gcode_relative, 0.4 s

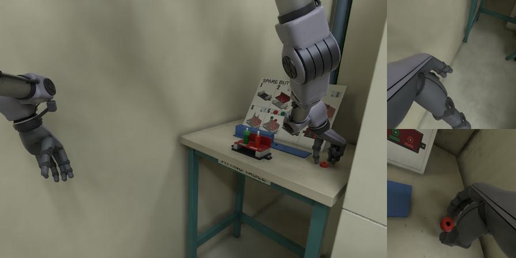R 309 -627 885, 0 0 -100, 17 -99 0, 43, tips 15 18 125, 23 76 125, 5 76 125, -11 40 66, -27 38 59. L 129 231 934, -52 -32 -79, -84 1 54, 96, tips 15 12 123, 26 -105 124, 5 -106 125, -16 -106 122, -40 -102 103. Base. Camera -475 -109 1253, 95 -5 -30, -4 -100 1

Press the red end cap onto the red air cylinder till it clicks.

T1 G91 G1 X0.5 Y0.8 Z-7.1
